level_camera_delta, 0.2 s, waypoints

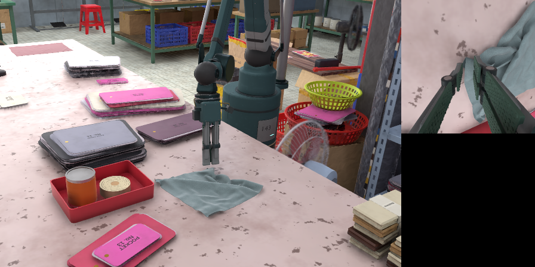R 56 712 1385, 7 97 -21, 26 -22 -94, 24. Camera 1515, 1 41 91, 100 -3 0

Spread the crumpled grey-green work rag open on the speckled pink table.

R500510492514502505499
